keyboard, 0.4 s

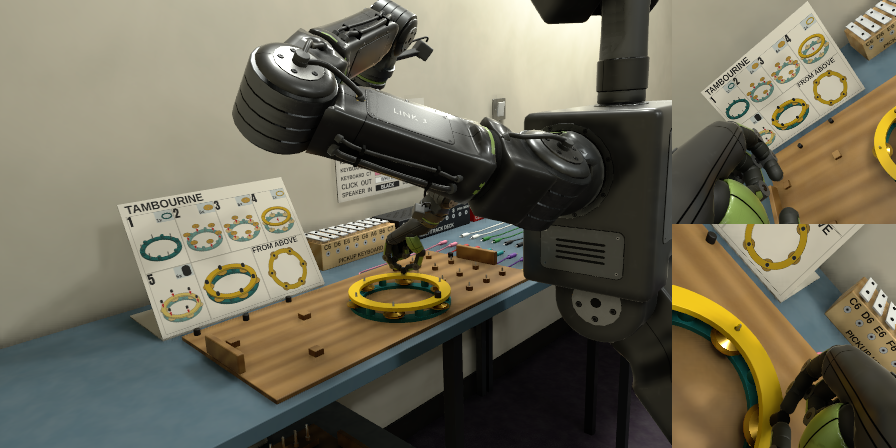R 132 394 1178, 1 100 1, -83 0 56, 2, tips 18 34 106, 19 58 108, 7 45 63, -10 42 56, -22 42 51. L 22 94 880, 0 100 0, 69 0 -73, 14, tips 18 -26 106, 17 -67 107, 6 -43 74, -10 -40 66, -21 -39 60. Base. Camera 439, -2 22 98, 100 7 0

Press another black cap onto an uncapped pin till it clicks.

R> f5 x2 thumb 1 11 -6 index 2 -11 -7 ring 0 1 1 little 0 0 1
